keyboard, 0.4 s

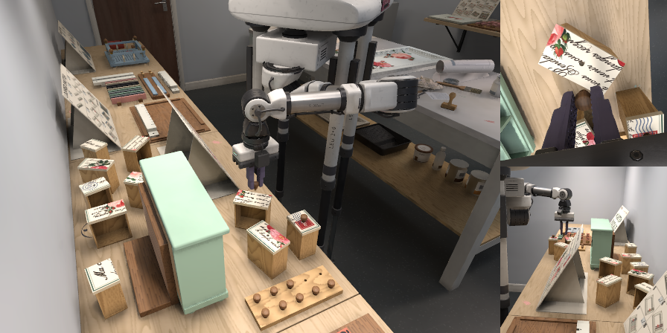R 14 546 747, 0 100 -1, 90 0 45, 16. Base. Camera 718, 0 55 83, 100 0 0

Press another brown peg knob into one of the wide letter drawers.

> a4 f23 w10 x16
